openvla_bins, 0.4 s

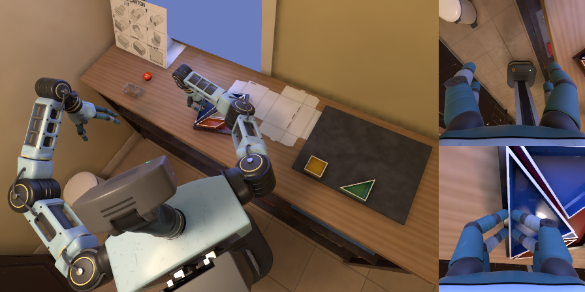R -88 -193 1128, 26 43 86, 93 11 -34, 1, tips 18 -11 129, 19 6 127, -19 5 127, -19 -13 130. L -453 -74 879, 15 41 90, 87 -48 8, 112, tips 19 66 131, 19 -66 131, -19 -66 131, -19 66 131. Base. Camera 963, -15 -41 -90

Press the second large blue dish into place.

126 120 114 128 128 128 36 128 125 130 128 135 131 128 135 130 128 121 131 128 128 128 128 128 128 255 128 128 128 128 128 128 128 128 128 128 128 128 128 128 128
